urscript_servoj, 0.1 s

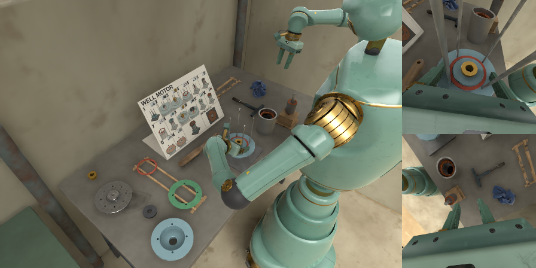R joints 91 72 -84 123 -117 102 -52, 386 -293 302, 6 16 -98, 95 -32 0, 40. L joints 36 45 -65 94 123 -52 114, 380 92 80, -3 -84 -54, -100 3 0, 100. Torso joints 409. Base. Camera 2 835 952, 44 -56 -70, -79 -61 -1
servoj([1.5952, 1.2614, -1.4576, 2.1420, -2.0376, 1.7736, -0.9160]) # right
rq_move(162) # right
servoj([0.6234, 0.7913, -1.1369, 1.6443, 2.1429, -0.9074, 1.9882]) # left
rq_move(24) # left
set_torso([0.409])
set_base([0.000, 0.000, 0.0000])

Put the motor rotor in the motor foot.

servoj([0.6312, 0.8305, -1.1253, 1.6741, 2.1706, -0.9261, 1.9949]) # left
